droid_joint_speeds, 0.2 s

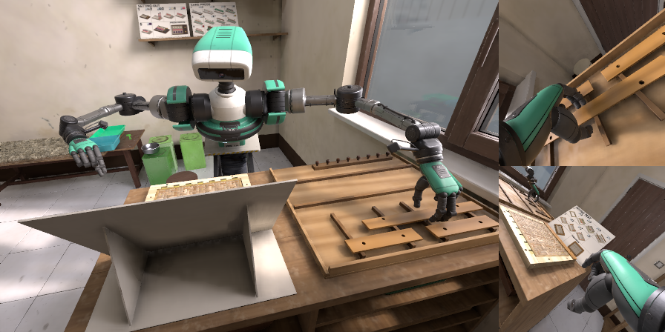R joints 107 122 -87 113 151 -55 -71, 419 -434 113, 36 32 -88, 66 58 48, 50, tips 15 2 124, 15 91 125, 6 44 74, -9 40 66, -21 40 59. L joints 126 69 -114 65 99 -48 1, 657 542 33, 0 0 -100, -99 -11 0, 44, tips 15 -18 125, 24 -76 125, 7 -77 125, -10 -41 66, -22 -39 59. Torso joints 107. Base. Camera 1102 19 476, -87 5 -49, 9 100 -4

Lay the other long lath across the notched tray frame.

[0.00, -0.01, 0.00, 0.00, 0.00, 0.00, 0.00, 0.48, 0.000, 0.000, 0.000, 0.000, 0.000, 0.000, 0.000, 0.000, 0.000, 0.000, 0.000, 0.000, 0.000, 0.000, 0.000, -0.02, 0.02, 0.01, 0.02, -0.01, 0.00, -0.02, 0.54, 0.000, 0.000, 0.000, 0.000, 0.000, 0.000, 0.000, 0.000, 0.000, 0.000, 0.000, 0.000, 0.000, 0.000, 0.000, 0.000, 0.000, 0.000, 0.00]
